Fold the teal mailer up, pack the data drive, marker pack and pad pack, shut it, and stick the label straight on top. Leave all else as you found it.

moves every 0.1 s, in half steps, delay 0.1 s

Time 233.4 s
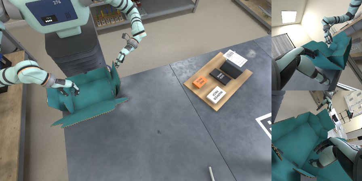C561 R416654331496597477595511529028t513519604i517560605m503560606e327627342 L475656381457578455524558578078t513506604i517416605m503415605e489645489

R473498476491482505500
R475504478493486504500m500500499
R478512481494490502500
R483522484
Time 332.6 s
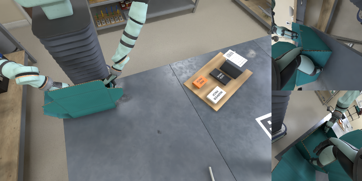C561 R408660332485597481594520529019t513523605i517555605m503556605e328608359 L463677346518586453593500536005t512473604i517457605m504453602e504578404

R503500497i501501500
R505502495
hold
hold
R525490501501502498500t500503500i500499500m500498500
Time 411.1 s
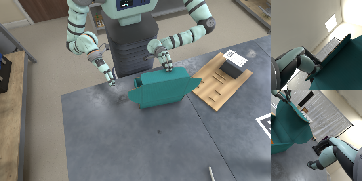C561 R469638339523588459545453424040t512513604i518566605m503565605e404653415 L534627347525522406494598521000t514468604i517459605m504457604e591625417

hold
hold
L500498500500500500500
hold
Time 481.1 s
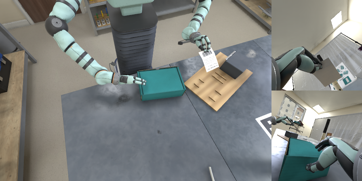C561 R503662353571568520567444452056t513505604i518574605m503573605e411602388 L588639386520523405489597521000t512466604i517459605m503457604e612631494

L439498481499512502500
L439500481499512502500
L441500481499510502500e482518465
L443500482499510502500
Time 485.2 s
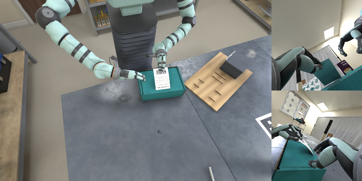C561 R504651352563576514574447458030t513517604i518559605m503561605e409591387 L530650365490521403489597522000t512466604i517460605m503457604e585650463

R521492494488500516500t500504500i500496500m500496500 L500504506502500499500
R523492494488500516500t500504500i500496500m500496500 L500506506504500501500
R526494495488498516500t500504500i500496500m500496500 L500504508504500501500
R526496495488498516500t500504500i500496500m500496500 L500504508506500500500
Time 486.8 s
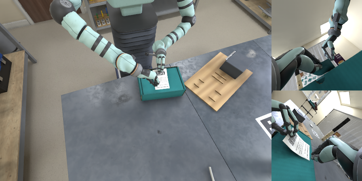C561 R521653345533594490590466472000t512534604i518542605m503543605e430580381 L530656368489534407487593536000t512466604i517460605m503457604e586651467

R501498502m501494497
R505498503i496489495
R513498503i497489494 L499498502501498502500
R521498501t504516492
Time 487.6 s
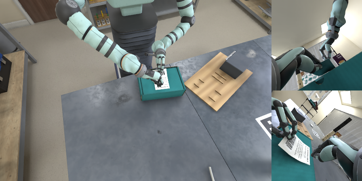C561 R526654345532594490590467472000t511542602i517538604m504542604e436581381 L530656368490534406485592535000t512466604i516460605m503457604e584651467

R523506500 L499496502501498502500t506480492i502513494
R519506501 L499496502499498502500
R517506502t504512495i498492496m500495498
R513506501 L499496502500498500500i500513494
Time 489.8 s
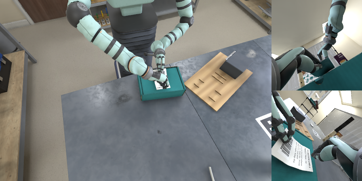C561 R533657344532594490590466472000t510541603i517539604m503542606e443584381 L530656368492534406483592534000t513466604i516459605m504457604e583652467

Rt504518491i498488494m501492496
Rt504517492
Rt504512494i499492496m500493496
Rt502502499i499499499m499497498
Rt502501500i499500500m499497499
Rt504516492i498489495m500492496
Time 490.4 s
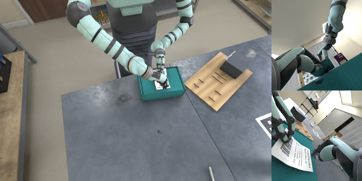C561 R533657344532594490590466472000t511542602i518538604m503542605e443584381 L530656368492534406483592534000t513466604i516459605m504457604e583652467

Rt504518491i498488494
Rt504508496i499494497m501495497
Rt503502500i500499500m502498499
Rt504507497i499495498m502496498
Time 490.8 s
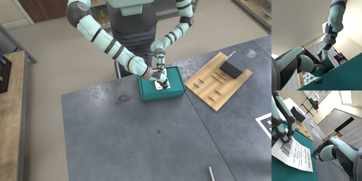C561 R533657344532594490590466472000t510542602i517538604m502542605e443584381 L530656368492534406483592534000t513466604i516459605m504457604e583652467

Rt504513494i499491496m502493497
Rt504507497i499494498m501495498
Rt503504498i500497498m501496498
Rt503503499i500498499
Rt503506497i500496498m501495497 L501498502500502500500
Rt503505498i499497499m500496498 Lt502481492m500504498
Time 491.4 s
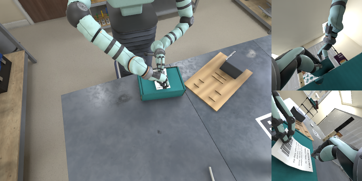C561 R533657344532594490590466472000t510541603i518538604m503542606e443584381 L530656368492534406483592534000t513466604i516459605m504457604e583652467

Rm500496498 L498496501500502500500
Rt503508497i499496498 L500496500499504498500
Rt504512495i499493496m501494497
L501498502500502500500
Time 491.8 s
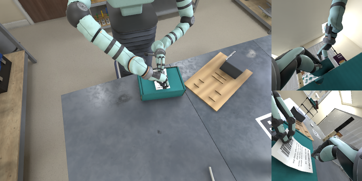C561 R533657344532594490590466472000t510541602i517538604m503542605e443584381 L530656368490534406484592535000t513466604i516459605m503457604e584652467

Rt505516493i499490495m501492496 L501498502500502500500
Rt506517492
Rt506514493i500491496m502492496
Rt504507497i499496498m502495497
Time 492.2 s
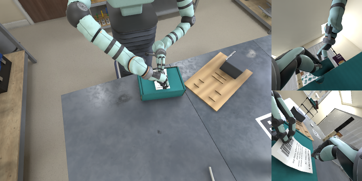C561 R533657344532594490590466472000t510543602i518537603m502542606e443584381 L530656368489534406485592535000t513466604i516459605m503457604e585651467

Rt502494503i500505502m501499500
Rt502499501i499501501m500497499 L499496502
Rt503509496i499494497m501494497
Rt503502499i499498499m501496498
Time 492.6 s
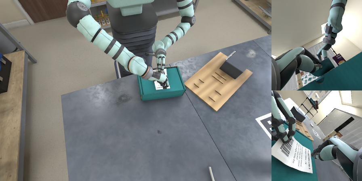C561 R533657344532594490590466472000t511542603i518539605m503543606e443584381 L530656368489534406485592535000t513466604i516459605m503457604e585651467

Rt503505497i499496498m501495497
Rt503507497i499495498
Rt504511495i499493497m501493496
Rt504514493i499491495m501492495
Rt502501500i499500500m500497499
Rt504513494i499492496m500493496
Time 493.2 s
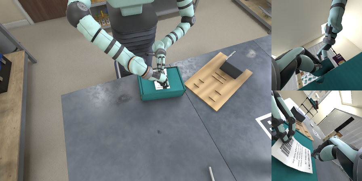C561 R533657344532594490590466472000t511542602i518538604m504543606e443584381 L530656368489534406485592535000t513466604i516459605m503457604e585651467

Rt505516492i500489495m500491495
Rt504512495i500492496m501492496
hold
Rt504507497i500496498m501494497
Rt502497501i499503501m500497499
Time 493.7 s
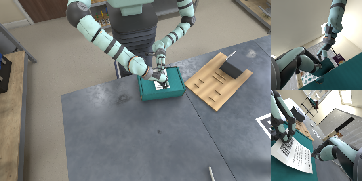C561 R533657344532594490590466472000t511543602i519537603m504543606e443584381 L530656368489534406485592535000t513466604i516459605m503457604e585651467

hold
Rt503513494i498492496m500492496
hold
Rt504513494
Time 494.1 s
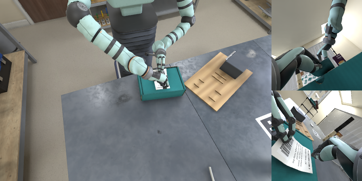C561 R533657344532594490590466472000t510542602i517538604m503543606e443584381 L530656368489534406485592535000t513466604i516459605m503457604e585651467

Rt504509496i499494498m502494497
R499498502t504508497i499495498m502494497
R497504505
R498510507t503506497i500496498m501495497
R498512507t503505498i500497498 Lt501481491
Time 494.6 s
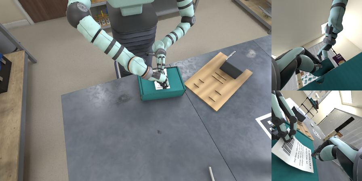C561 R533658344532594490590466472000t510542603i517538604m503543606e443585381 L530656368489534406485592535000t513466604i516459605m503457604e585651467

R498512507t504507497i500496498
R497510505t504515492i499490495m500491495
R497510505t505518491i498488494m500490495
hold
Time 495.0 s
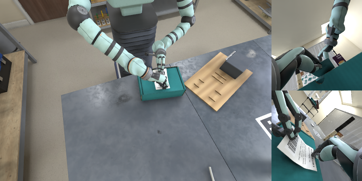C561 R533660345532594489590466473000t510543602i517538604m503544605e442587381 L530656368489534406485592535000t512466604i516459605m503457604e585651467

R496508501t505516492i499489495m502491496
R498506499t505511494i499493496m503493497
R498504501t504507497i499495498m503494498
Rt503501500i500499500m501496499
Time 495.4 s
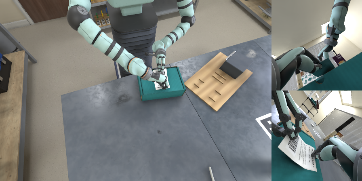C561 R533660345532594489590466473000t511543602i517537604m503543605e442588381 L530656368489534406485592535000t512465604i516459605m503457605e585651467

R499502502t503507498i499497499m500494498
Rt503506498
R499502502t503501500i499500500m501496499
Rt503502499i500498499
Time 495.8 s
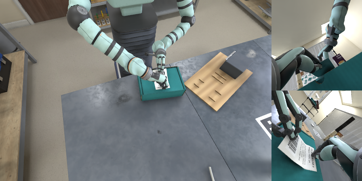C561 R533660345532594489590466473000t510543602i517538604m502543605e442588381 L530656368489534406485592535000t512465604i516459605m503457604e585651467

hold
Rt504506498i500496498m501494498
Rt504513494i499492496m501492496
Ri499492496
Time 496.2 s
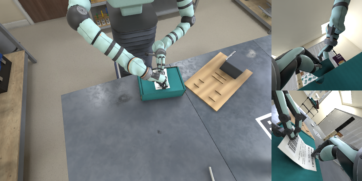C561 R533660345532594489590466473000t511543602i518537604m503543606e442588381 L530656368489534406485592535000t512465604i516459605m503457604e585651467

Rt504511495i499493497
Rt505512494i500492496
hold
Rt504509496i500495497m500493497
Rt505514493i499492496m501491496
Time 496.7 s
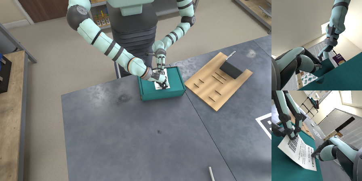C561 R533660345532594489590466472000t510543602i517536603m503544605e442588381 L530656368489534406485592535000t512465604i516459605m503457604e585651467

Rt505516492i499491496m501490496
Rt504515492
Rt502502499i498500500m500495498
Rt502500500i499500500m500496498
Rt502502499
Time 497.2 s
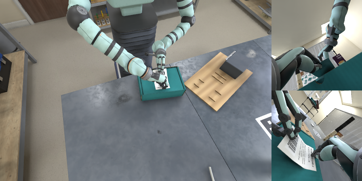C561 R533660345532594489590466473000t511543602i518537604m504543606e442587381 L530656368489534406485592535000t512465604i516459605m503457604e585651467

Rt503507497i499496498m500494497
Rt503508497i499495498
Rt504511496i499493497m500492497
Rt505515493i499490495m501491496
Rt503506498i500496498m501494498
Rt503497501i500502501m501497499
Lt503482492i500513494
hold
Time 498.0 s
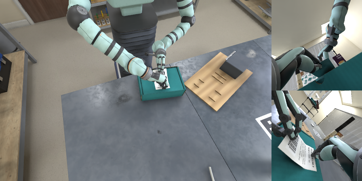C561 R533660345532594489590466473000t511543602i518537604m503543605e442588381 L530656368489534406485592535000t512465604i516459605m503457604e585651467

Rt503503499i499497499m501495498
Rt503507498i499495498m501494498
Rt503508497 Lt502487495i500510496m500503499
Rt503506498 Lt501496499i500503499m500501500
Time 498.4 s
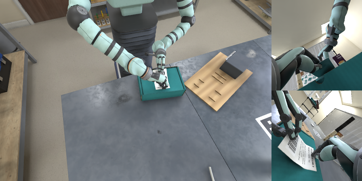C561 R533660345532594489590466473000t511542603i517538604m504543605e442588381 L530656368489534406485592535000t512465604i516459605m503457605e585651467

Rt503502499i500498499m500496498 Lt500501500i500499500m500499500
Ri500499499 Lt500501500m500499500
Rt503500500i500499500 Lt500502499i500498500m500498499
Rt503502500 Lt500502500i499495501m500497500
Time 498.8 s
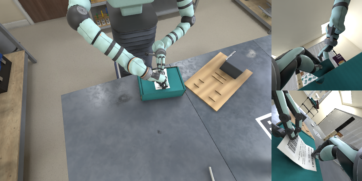C561 R533660345532594489590466473000t511542603i518538604m503543605e442588381 L530656368489534406485592535000t512468604i516458605m503456605e585651467

Rt503503499i499498499 Lt500506500i499490501m500493500
Ri499498499 Lt501507500i500486500
Rt503507497i499495498m501494498 Lt501507500i501490500
Rt504512494i499491496m501492497 Lt502505500i502494499
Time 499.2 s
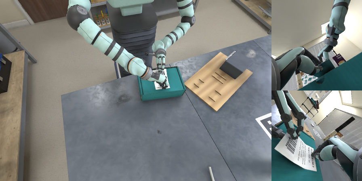C561 R533660345532594489590466473000t511542602i517538604m503543605e442588381 L530656368489534406485592535009t511473604i515452607m503450605e585651467

Ri499492496 Lt502504500i502499499
Rt503506498i500496498m500494498 Lm500499501
Rt504507497i500495498 Lt502501501
Ri500496498 L500496506t502499500
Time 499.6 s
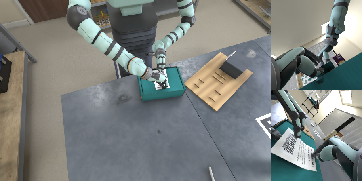C561 R533660345532594489590466473000t510542602i517537604m503543606e442587381 L530656368489534406485592535017t512478604i518448605m503448605e585651467

Rt503499501i500501501m501497499 L501496510
Rt502498501m501498499 L500494515t502497500
L499492519
Ri500502501 L500490523500502500500t501496500
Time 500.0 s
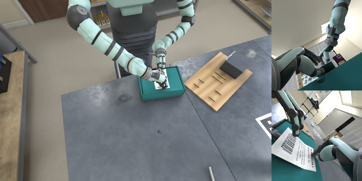C561 R533660345532594489590466473000t511541603i518538604m503542605e442587381 L531656369489534406485592535018t513478605i518448605m503447606e585651468

Rt502501500i499500500 L503488526e518492512
Rt503502499i499499499m501497498 L512484528503502497500
Rt503505498i499496498m501496498 L519480532504504493500
Rt504510496i499493497m501494498 L523478537504506493500
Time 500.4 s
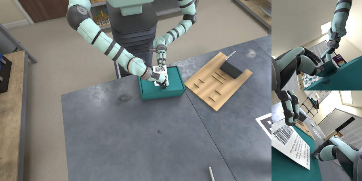C561 R533660345532594489590466473000t511542603i517539604m503543605e442587381 L532653375488535407486592537014t514475605i518448605m503447606e589650472

Rt505519491i499487494m501491496 L524478537504506493500t499499500
Rt504516492i499489495 L532480535506506492500t499500500
Rt503505498i500496498m500495498 L538482533506506492500
Rt503504498i500497499m499496498 L540480535504506493500
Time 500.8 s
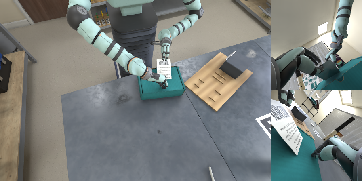C561 R533660345532594489590466472000t511542603i517538604m505543605e442587381 L538649383486540409494591541014t513474605i518448605m503447606e599644479

Rt502501500i499500500m499497499 L543482536504506493500t499500500e553452527
Rt503504498i500498499m500496498 L544482534506504492500
Rt503506498i499497498 L545484529506504492500t499501499
Rt503508497i499494498m501495498 L543486528504506493500
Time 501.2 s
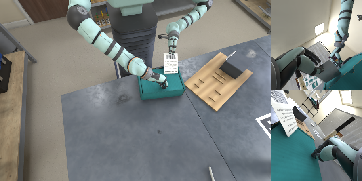C561 R533660345532594489590466473000t511542603i517539604m503542605e442588381 L548645391485545412501589546014t513474605i518448605m503447606e611634486

Rt504517492i498489495m501492496 L540488526504504493500
Rt504516492i499490495 L537490523505504495500t500501500e530444519
Rt503509496i499494497m500494497 L534490518503504495500
Rt502499500i499501500m500498499 L519494509
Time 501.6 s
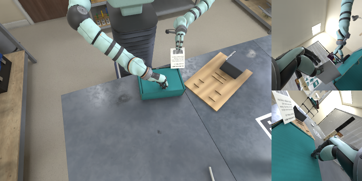C561 R533660345532594489590466473000t511542603i518538604m504543605e442588381 L557643397484550415507587549015t512475604i518448605m503447606e619621492

Rt503501500i499500500m500497499 Lt500500501
Rt504513494i499492496m501493497 L498498501
Rt505517491i499489494m501492496
Rt504513494i500491496m501493497
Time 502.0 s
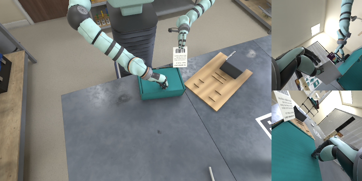C561 R533660345532594489590466473000t510542603i517539604m503543605e442588381 L560643398484550415509587549015t512476604i518448605m503447606e620617493

Rt505514494i500491496 Lt501499500
Rt505514494
Rt505509496i501494497m501494498
Rt503503499i500498499m501496499
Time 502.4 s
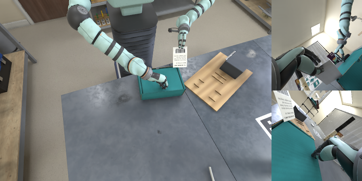C561 R533660345532594489590466473000t510543603i517538604m503543605e442588381 L560643398484550415509587549015t513475605i518448605m503447606e620617493

Rt502496501i500503501m501499500
Rt503509496i499494498m501494498
Rt504512495i499493497m501494497 L498498501
Rt504514493i498491495m501493496
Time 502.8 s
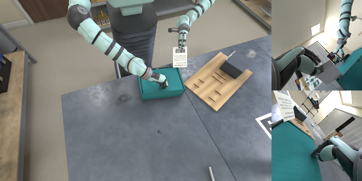C561 R533660345532594489590466473000t511542603i518538604m503542605e442588381 L560643398484550415509587549015t513475605i518448605m503447606e620617493

Rt502499500i499501500m500498499 Lt500500499
hold
Rt503517491i497490495m500492496
Rt504518491i498488494m501491496
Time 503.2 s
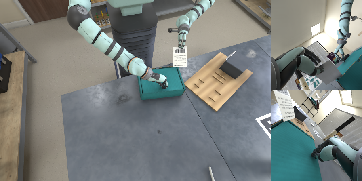C561 R533660345532594489590466473000t511542602i518538604m503542605e442588381 L560643398484550415509587549014t513475604i518448605m503447606e620617493

hold
Rt504514493i498491495m502493496
Rt504514493m501493496
Rt504515492m500492496 Lt499500501
